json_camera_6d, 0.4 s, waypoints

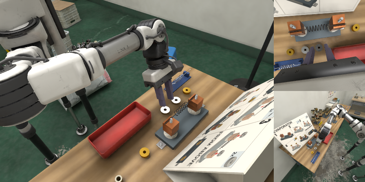R 98 27 616, 26 86 44, -68 49 -55, 34. Camera 527, -10 -71 -70
{"arm": {"position": [0.098, 0.027, 0.616], "rotation": [0.687, 0.157, -0.709, -0.679, 0.488, -0.549], "gripper": 0.034}}

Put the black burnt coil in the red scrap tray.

{"arm": {"position": [0.099, 0.012, 0.592], "rotation": [0.920, -0.125, -0.371, -0.259, 0.516, -0.816], "gripper": 0.034}}
